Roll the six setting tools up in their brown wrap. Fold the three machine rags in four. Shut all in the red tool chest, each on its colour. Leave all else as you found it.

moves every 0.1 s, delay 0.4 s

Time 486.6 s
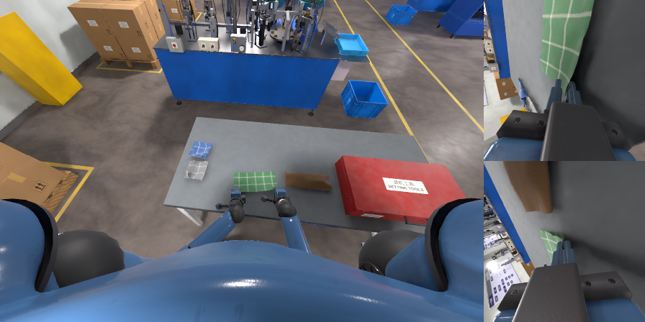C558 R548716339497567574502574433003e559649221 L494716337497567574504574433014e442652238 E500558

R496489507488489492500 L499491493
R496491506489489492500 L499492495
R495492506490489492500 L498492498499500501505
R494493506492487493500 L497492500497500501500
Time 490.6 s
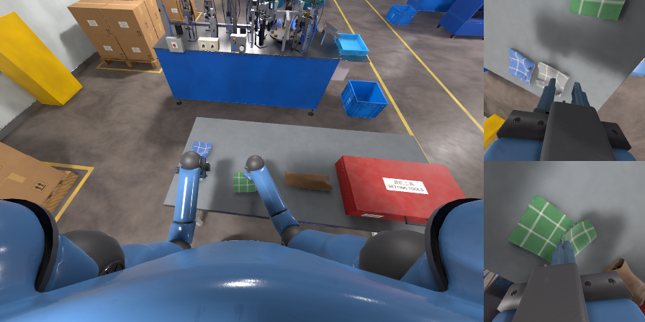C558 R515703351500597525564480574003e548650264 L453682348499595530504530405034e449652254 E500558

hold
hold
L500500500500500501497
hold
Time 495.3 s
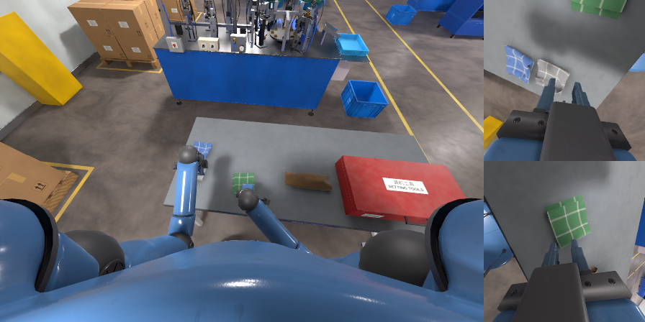C558 R508695327499587550510451586028e562652239 L451682349498597525504525403036e449651259 E500558

R526495503493507502500
R520497503495506502500
R515498502496504501500
R508499501
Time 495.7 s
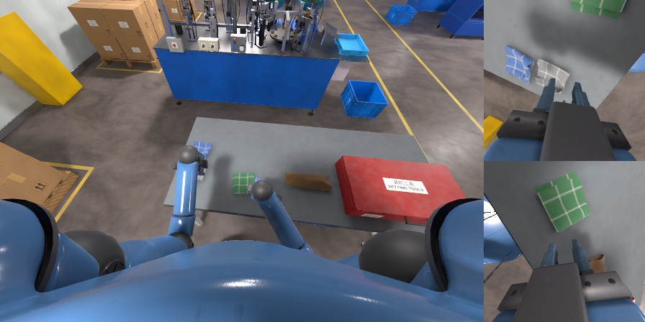C558 R521691328499593538523463590032e561652238 L451682349499597525504525403036e449651259 E500558

R502500501500501500504
R500500500500500500500
hold
hold
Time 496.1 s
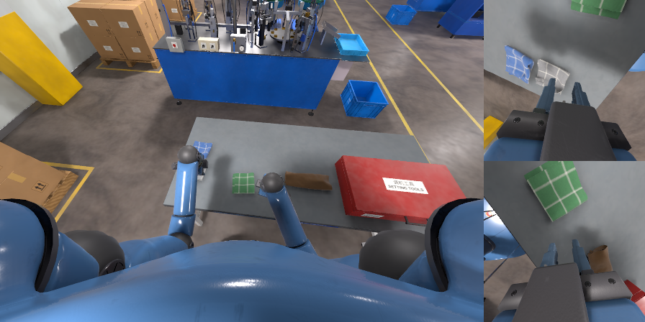C558 R529689329499595531531471591032e559652239 L451682349498597525504525403036e449651259 E500558

R500500500500500500497
hold
hold
L499500502500496499504
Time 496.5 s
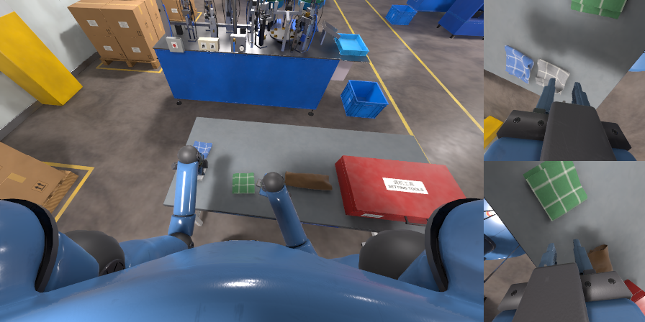C558 R529690329499595531531471591036e559652239 L451682349498597525504525403036e449651259 E500558

L498501504499492498500
L497502506498488497500
L497503508498486497500
L497504508498485497500
L497505507498485497500
L496505508498485497500
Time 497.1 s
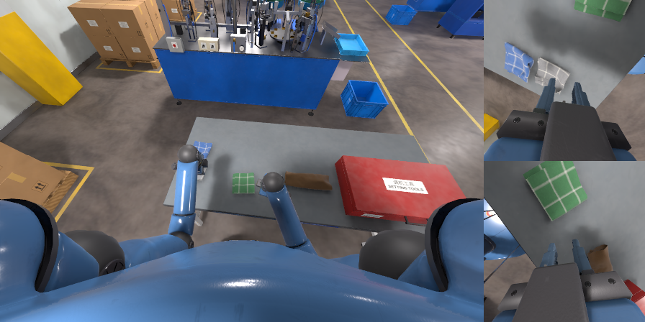C558 R529690329499595531531471591033e559652239 L450682350498597525510525404036e449651260 E500558

L496506508498485497500
L497507507498485497505
L497507508498485497503
L497507508498485497500
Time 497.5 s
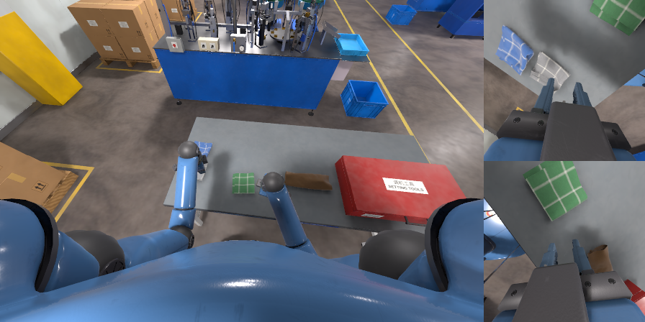C558 R529690329499595531531471591033e559652239 L449684354498598521533521408040e448650264 E500558

L497507508498485498503
L497508508498485498500
L497508507498486499500
L497508508498486500500
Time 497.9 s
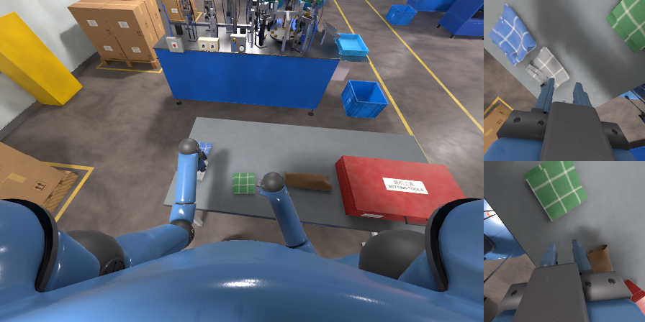C558 R529690329499595531531471591033e559652239 L447687358498598517554516418040e448649269 E500558

L498509509498485500500
L498510510498484500500
L497511509498485500500
L497513509498485500505
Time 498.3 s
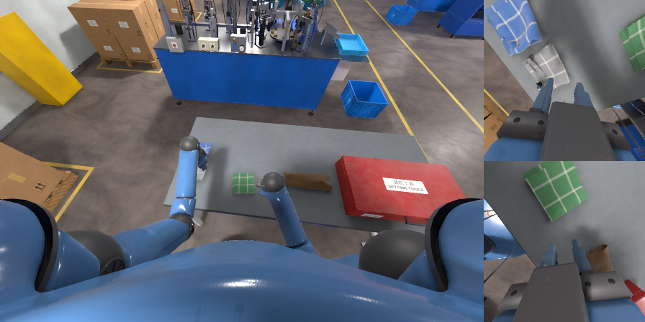C558 R529690329499595531531471591033e559652239 L446691361497599514572511432043e448647274 E500558

L497514508498485500500
L497515506498485500497
L498516505498485500500
L499518504498486500500
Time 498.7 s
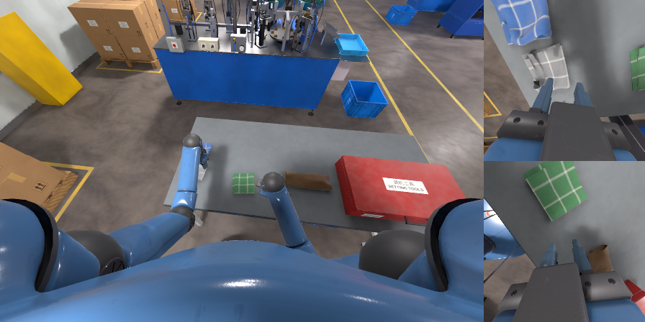C558 R529690329499595531531471591033e559652239 L445695365495599509586509451043e448645280 E500558

L499519503498487500508
L500523501499492500500
L500524500
L500522499
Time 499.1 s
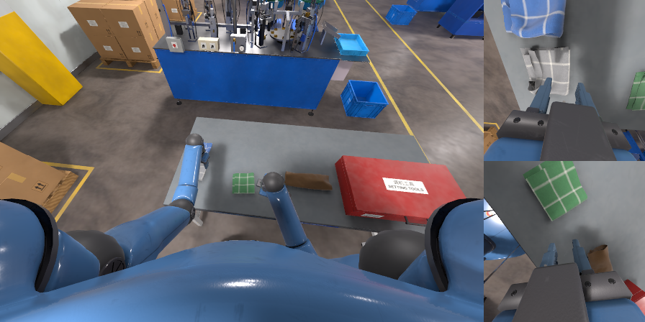C558 R529690329499595531531471591033e559652239 L443703368493600504596508472048e448642286 E500558

L499516500
L499508500
L500502500
hold
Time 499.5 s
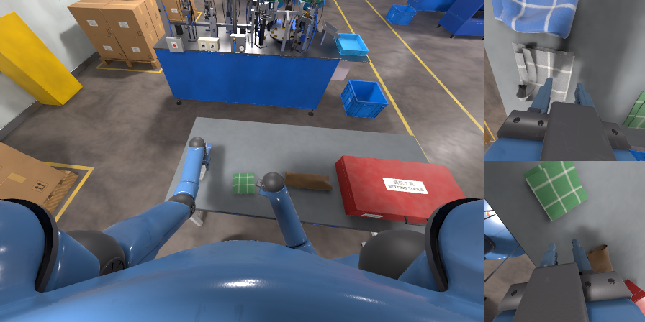C558 R529690329499595531531471591033e559652239 L443713369493600501598507484046e448640289 E500558

hold
hold
L500500500
L500501500
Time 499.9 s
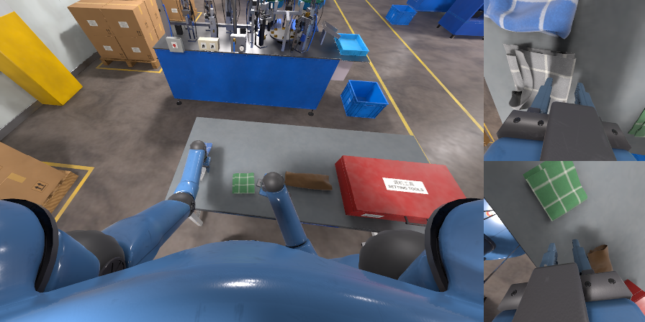C558 R529690329499595531531471591033e559652239 L443717369493600501598507484046e448640290 E500558

L500502500
L500502500
L500502500
L500502500
L499502500
L499502500500500500494
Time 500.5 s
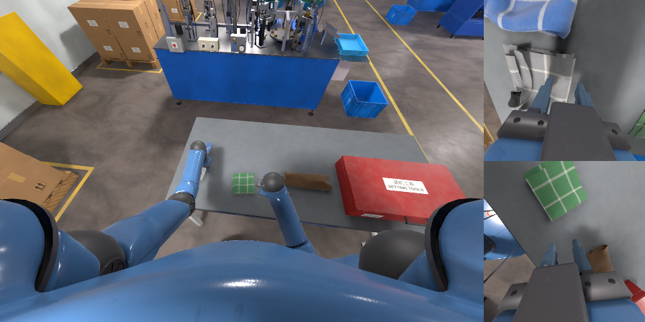C558 R529690329499595531531471591033e559652239 L443718369493600501598507484046e448640290 E500558

L499502500
L498502500
L497502500
L496502501500500500494
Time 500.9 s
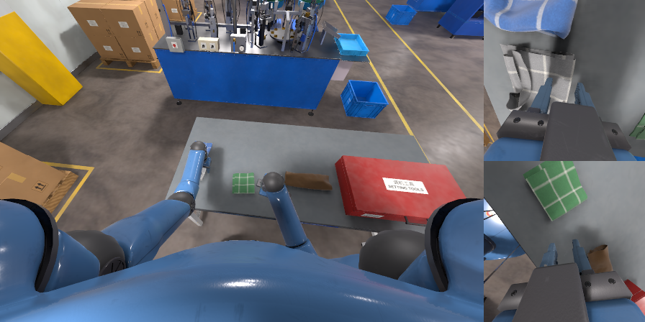C558 R529690329499595531531471591033e559652239 L443719369493600501598507484046e448639291 E500558

L496501501
L496501500500500500494
L497502499
L498502499500500500494
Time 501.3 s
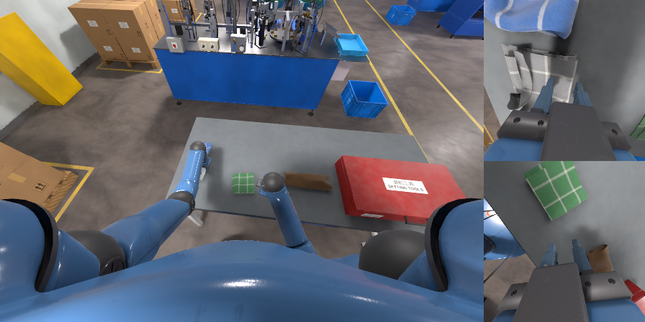C558 R529690329499595531531471591033e558652239 L442719370493600501598507484040e447639291 E500558

L497502500
L497502500500500500494
L497502500
L497502499499500500494
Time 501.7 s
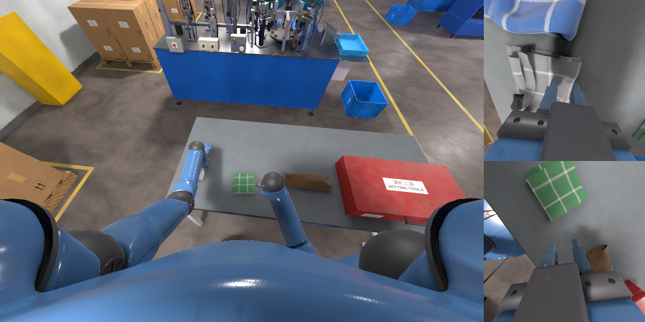C558 R529690329499595531531471591033e559652239 L441719370493600501598507484028e447639292 E500558

L496502499
L496503499500500500496
L497502499
L497502499
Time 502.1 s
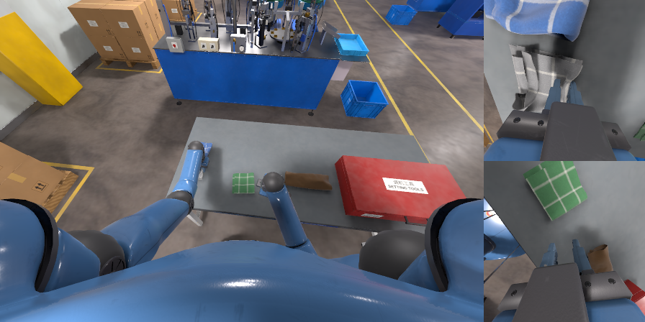C558 R529690329499595531531471591033e558652239 L440719370493600502598507484018e446639292 E500558

hold
L499502500500500500497
hold
L500503499500500500497
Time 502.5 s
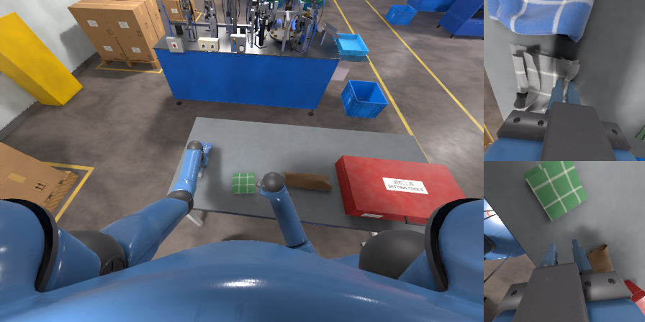C558 R529690329499595531531471591033e558652239 L438719370493600502598507484011e446639292 E500558

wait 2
L497494500
L495487499500500499500
L494479500501500499497
L494472500
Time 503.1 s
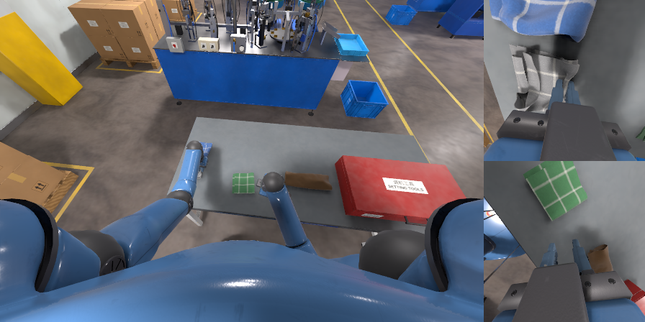C558 R529690329499595531531471591033e558652239 L438719371493600502598507484010e446639292 E500558

L496469499502500499500
L498470498503500498500
L499470497503499497500
L499470496504498496500
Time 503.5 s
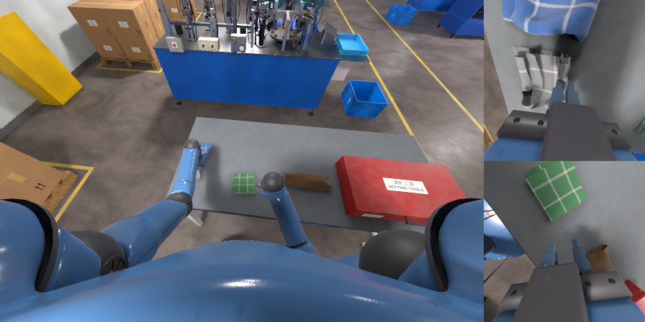C558 R529690329499595530531471591033e559652239 L436713370494600502599507484009e445640289 E500558

L499470494505499496500
L500471493505499496500
L502472493504499496500
L503473492503499496500
